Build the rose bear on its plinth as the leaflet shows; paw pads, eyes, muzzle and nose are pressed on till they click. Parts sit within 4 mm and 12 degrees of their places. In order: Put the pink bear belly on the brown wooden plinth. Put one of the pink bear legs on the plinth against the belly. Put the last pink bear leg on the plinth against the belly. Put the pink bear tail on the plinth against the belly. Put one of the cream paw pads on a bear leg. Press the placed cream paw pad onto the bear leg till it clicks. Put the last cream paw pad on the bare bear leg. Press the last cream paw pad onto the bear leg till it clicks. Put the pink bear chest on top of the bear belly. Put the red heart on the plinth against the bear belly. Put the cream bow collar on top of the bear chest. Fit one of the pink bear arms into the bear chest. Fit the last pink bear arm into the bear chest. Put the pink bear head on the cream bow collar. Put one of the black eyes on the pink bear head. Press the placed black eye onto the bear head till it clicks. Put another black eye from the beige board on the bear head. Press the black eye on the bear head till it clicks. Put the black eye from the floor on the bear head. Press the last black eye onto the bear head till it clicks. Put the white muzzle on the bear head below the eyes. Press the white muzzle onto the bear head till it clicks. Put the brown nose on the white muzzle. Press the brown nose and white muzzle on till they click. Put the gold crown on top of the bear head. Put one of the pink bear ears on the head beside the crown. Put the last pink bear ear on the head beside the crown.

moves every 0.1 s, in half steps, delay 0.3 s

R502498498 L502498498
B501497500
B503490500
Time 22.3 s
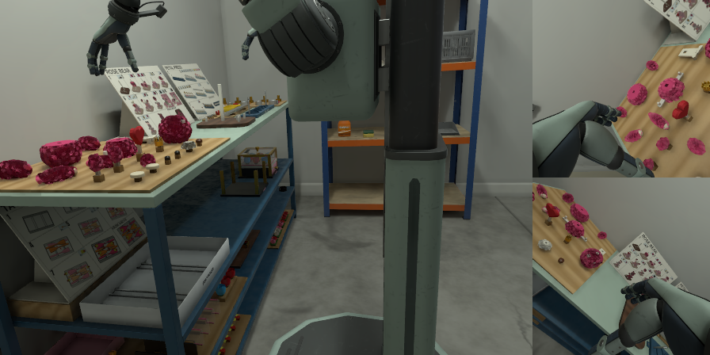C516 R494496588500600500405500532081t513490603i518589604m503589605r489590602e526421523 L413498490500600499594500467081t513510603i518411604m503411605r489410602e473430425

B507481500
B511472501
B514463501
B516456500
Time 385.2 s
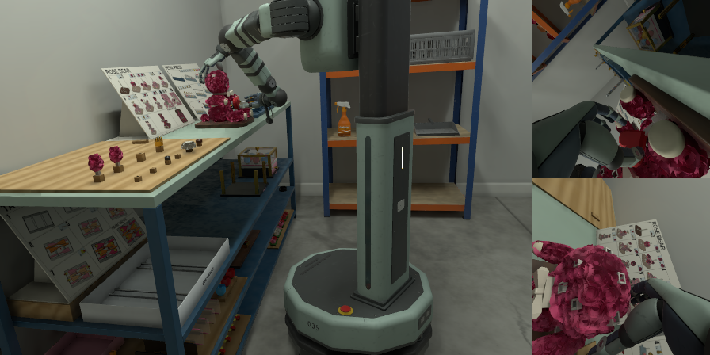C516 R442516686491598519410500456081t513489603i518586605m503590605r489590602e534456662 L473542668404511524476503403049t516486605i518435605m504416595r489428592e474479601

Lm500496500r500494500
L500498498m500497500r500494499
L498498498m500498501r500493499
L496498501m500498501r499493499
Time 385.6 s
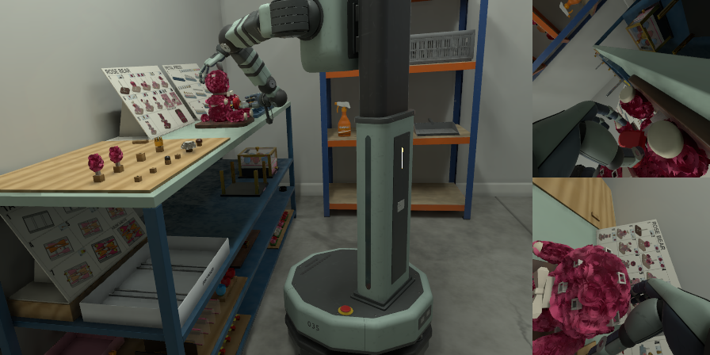C516 R442516686491598519410500456081t513489603i518586605m503590605r489590602e534456662 L473542668404511524476503403053t516486605i518435605m504408595r488421592e474479601

L494498501m500498501
L490500502m500498500r500496500
L488500503m500497500r500497500
L488498503
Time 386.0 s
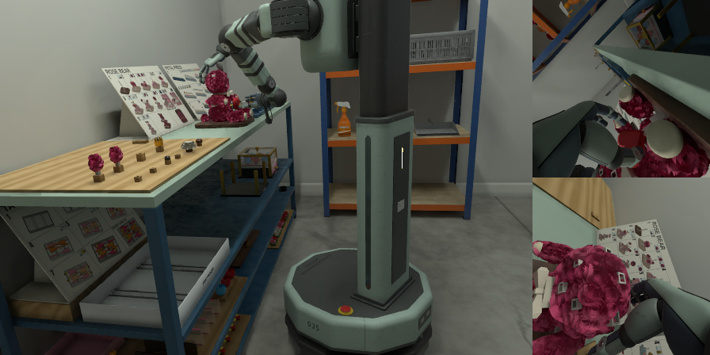C516 R442516686491598519410500456081t513489603i518586605m503590605r489590602e534456662 L473542668404511524476503403054t516486605i518435605m504405596r488412591e473479601

L488498501m500498500r500498500
L488498501m500498500r500498500
L488498501
L488498501m500498500r500498500
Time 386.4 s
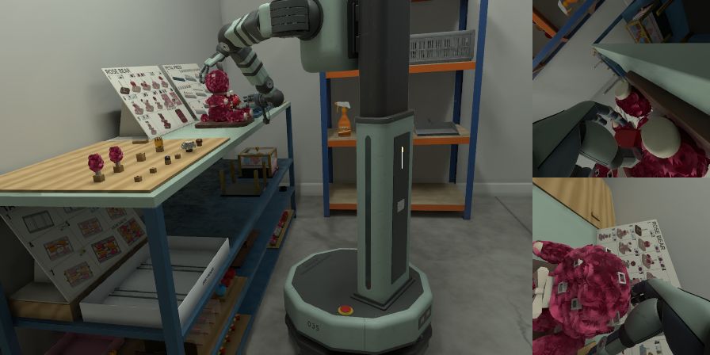C516 R442516686491598519410500456081t513489603i518586605m503590605r489590602e534456662 L470543669404511524476503403056t516486605i518435605m504402596r488409591e473479600

L488498503m500498500
L490498502r500498500
L490498500m500498500
L489498498r500498500
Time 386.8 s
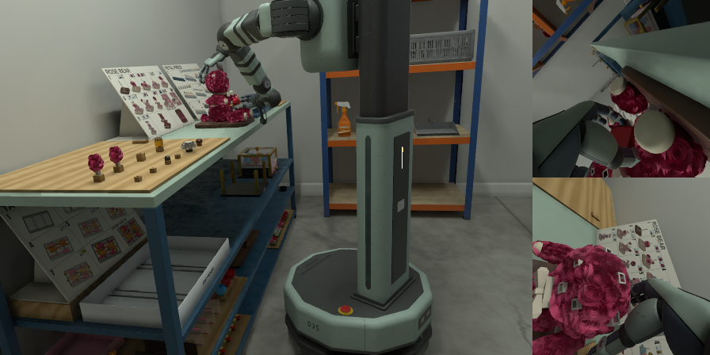C516 R442516686491598519410500456081t513489603i518586605m503590605r489590602e534456662 L467543670404511524476503403057t516486605i518435605m504400596r488407592e473478600

L489500498m500498500
L492500500
L494498499m500498500r500498500
hold
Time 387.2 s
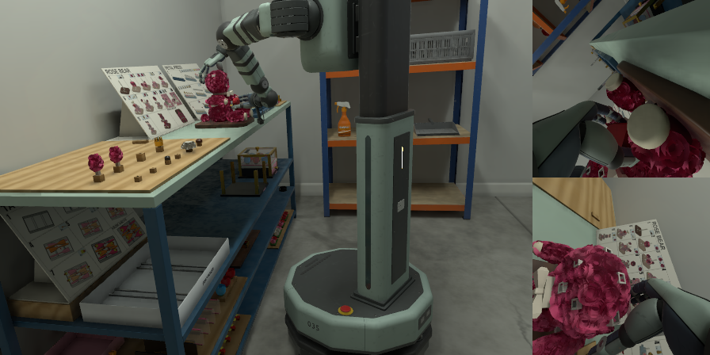C516 R442516686491598519410500456081t513489603i518586605m503590605r489590602e534456662 L464543670404511524476503403057t516486605i518435605m504398596r487405592e472477600

L500498498m500498500
Lm500498500r500498500
hold
L502498498m500498500
Lm500498500r500498500
Lt501494500i500504500
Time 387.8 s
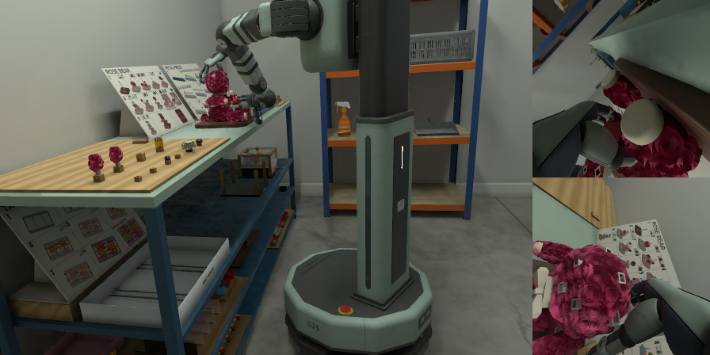C516 R442516686491598519410500456081t513489603i518586605m503590605r489590602e534456662 L463543670404511524476503403059t516486605i518435605m504394596r487402592e472476599

Lm500498500
Lm500498500r500498500
Li500504500m500498500
Lm500498500
Lt500499500m500498499r499498500
Lm500497499
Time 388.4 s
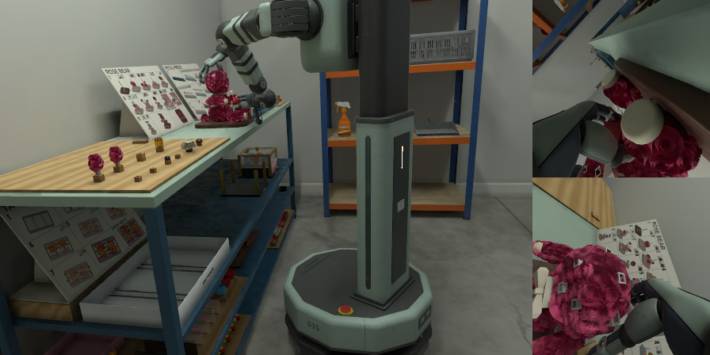C516 R442516686491598519410500456081t513489603i518586605m503590605r489590602e534456662 L463543670404511524476503403054t517481605i517438605m504391596r487399592e472476599

Lr500498500
Lr500498500
Lm500498500r500498499
Lr500497499
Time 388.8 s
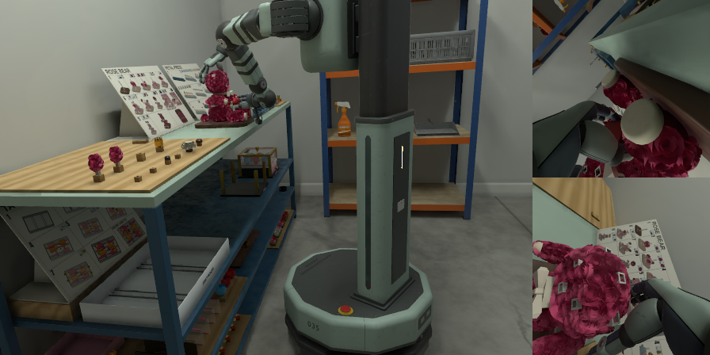C516 R442516686491598519410500456081t513489603i518586605m503590605r489590602e534456662 L463543670404511524476503403053t517480605i517441605m504387595r486396591e472476599

Lm500498499
Lm500497499
Lm500498499r500499500
L502500498m500498499r500499500
Lm500498499r500498499
L502500498
Lr500498499
Lt500501500m500498499
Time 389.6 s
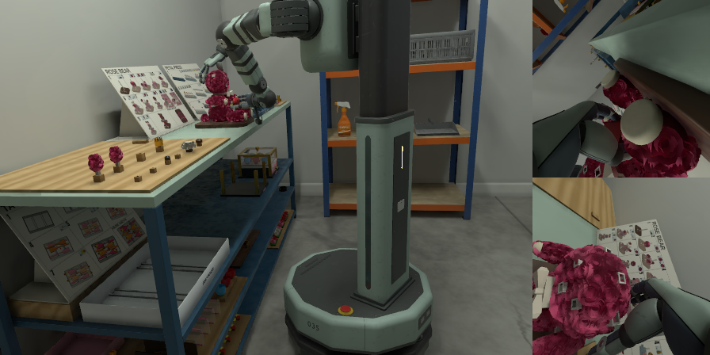C516 R442516686491598519410500456081t513489603i518586605m503590605r489590602e534456662 L463543670404511524476503403055t517479605i517441605m504382593r487391590e472476599

hold
Lt500496500i500502500r500499500
Li501502500m500498499
Lr500499499
Lt500496500i500502500r500498499
Li500502500m500498499
Li500502500
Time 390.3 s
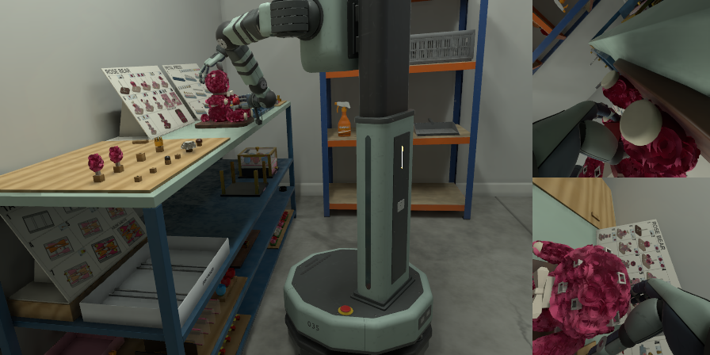C516 R442516686491598519410500456081t513489603i518586605m503590605r489590602e534456662 L463543670404511524476503403054t517477605i518442605m504378591r486388589e472477599

Lt500497500i500502500m500498498r500499499
Lt501496500i500502500m500498498r499498499
Lt501495500m500498498
hold
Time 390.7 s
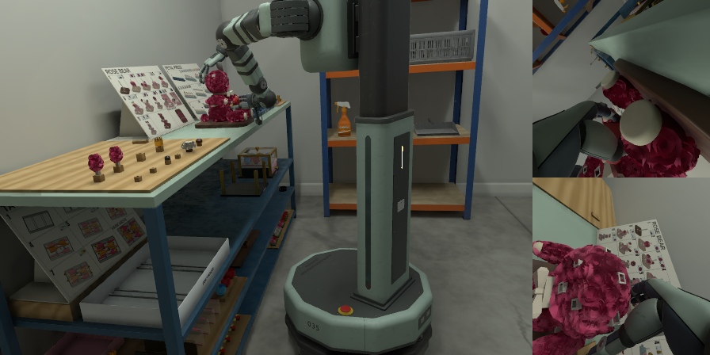C516 R442516686491598519410500456081t513489603i518586605m503590605r489590602e534456662 L463543670404511524476503403052t517474605i518444605m504376590r486386588e472477599

Lt500498500m500499499r500498499
Lt499500500m500499499
Lt499502500r500498498
R503498497 Lt499502499r500498498
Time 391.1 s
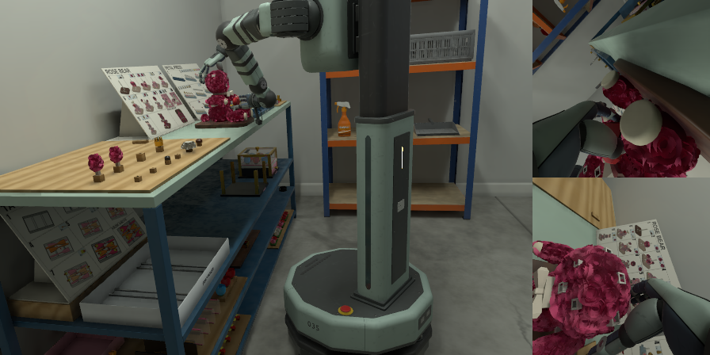C516 R442516686491598519410500456081t513489603i518586605m503590605r489590602e534456662 L463543670404511524476503403051t518472605i518444606m504374588r485384587e472477599

R504492501
R505484503 Lt500499499
R506474507 Lt500497499
R508464508 Lt501496499r500499499
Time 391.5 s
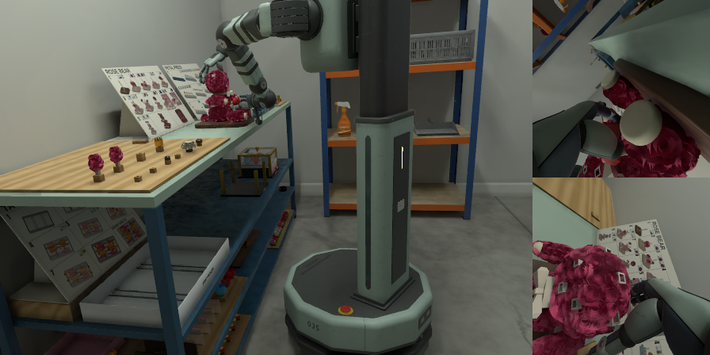C516 R442516686491598519410500456081t513489603i518586605m503590605r489590602e534456662 L463543670404511524476503403053t517474605i518445605m504373587r485382585e472477599

R511454512 Lt501494499i500502500
R513446513500498502500 Lt501492499
R520452508503492503500 Lt501492498
R529466502503488503500
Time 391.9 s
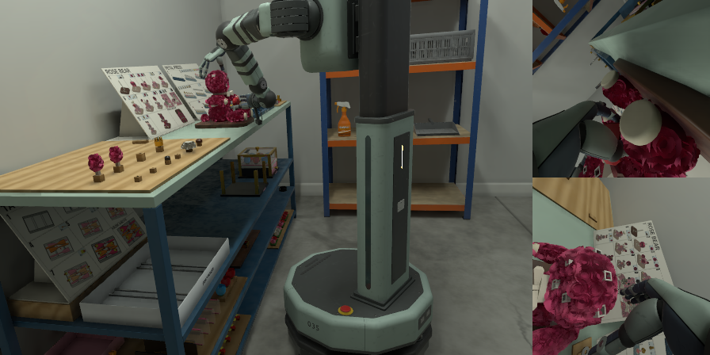C516 R443509689491598519410500456081t513489603i518586605m503590605r489590602e535454662 L463543670404511524476503403052t517473604i518445605m504373587r485381584e472477599

R536480496503484503500 Lt500497499
R541490489503480503500 Lt500500499
R542494487503480505500
R544496484505478505500
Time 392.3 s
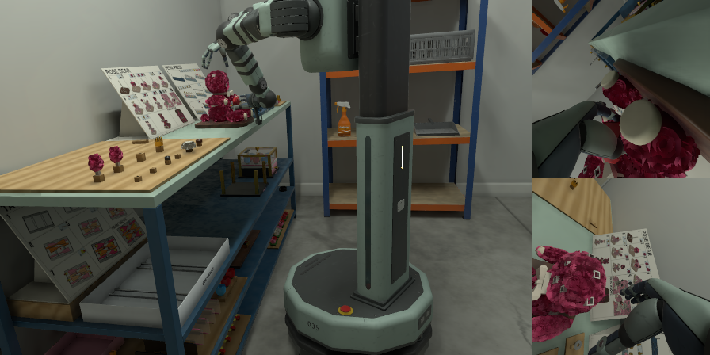C516 R447501691487597519413499450081t513489603i518586605m503590605r489590602e539448664 L463543670404511524476503403050t518470604i519443606m504373587r485380583e472477599

R545498482505476505500 Lt500501501
R545498480503478505500e537482520
R543496480503478505500
R543496482505476505500 Lt500498500
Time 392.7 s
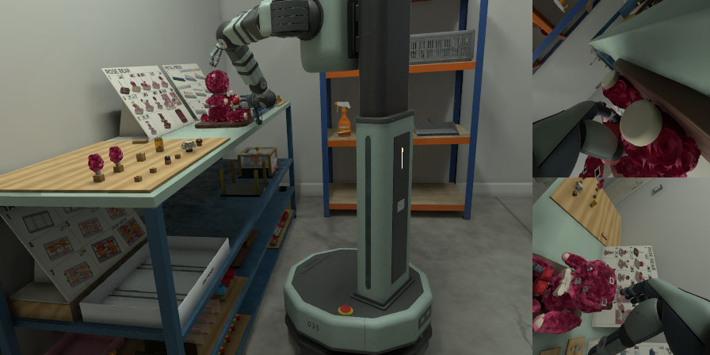C516 R456500688480596520423497436081t513489603i518586605m503590605r489590602e548439669 L463543670404511524476503403051t518472604i518444606m504373587r485380583e472477599

R544498484505476505500 Lt500495499
R544498484503478505500 Lt500496499
R539502483503478505500
R533508481505478503500
